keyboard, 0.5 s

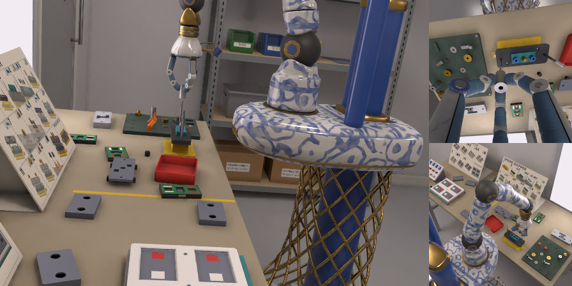R -63 257 1417, 1 100 0, -50 0 -87, 15, tips 0 -15 146, 13 8 146, -14 8 146. Base. Camera 426, 3 29 96, 99 -12 0

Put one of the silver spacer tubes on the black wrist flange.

> f11 x15
